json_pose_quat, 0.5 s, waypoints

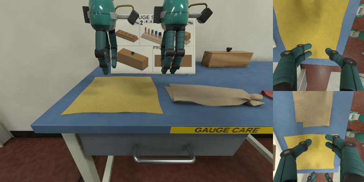R 501 -84 962, 0 1 -100, -100 0 0, 36, tips 0 -27 145, 12 26 147, -12 27 147. L 502 83 961, 2 3 -100, -100 0 -2, 36, tips 0 27 145, 12 -26 146, -12 -26 146. Base. Head 0 29. Camera 198 1 1043, 88 0 -48, 0 -100 0
{"right": {"position": [0.501, -0.084, 0.962], "rotation": [0.004, -0.707, 0.707, 0.002], "gripper": 0.036, "thumb": [0.000, -0.027, 0.145], "index": [0.012, 0.026, 0.147], "middle": [-0.012, 0.027, 0.147]}, "left": {"position": [0.502, 0.083, 0.961], "rotation": [0.020, -0.707, 0.707, 0.002], "gripper": 0.036, "thumb": [0.000, 0.027, 0.145], "index": [0.012, -0.026, 0.146], "middle": [-0.012, -0.026, 0.146]}, "base": [0.000, 0.000, 0.000], "head": [0.001, 0.499]}

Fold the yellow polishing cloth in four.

{"right": {"position": [0.502, -0.085, 0.961], "gripper": 0.037, "middle": [-0.012, 0.026, 0.147]}, "left": {"position": [0.503, 0.082, 0.961], "rotation": [0.020, -0.707, 0.707, 0.003], "thumb": [0.000, 0.028, 0.145], "index": [0.012, -0.026, 0.147]}, "base": [-0.001, 0.048, 0.012], "head": [0.002, 0.498]}
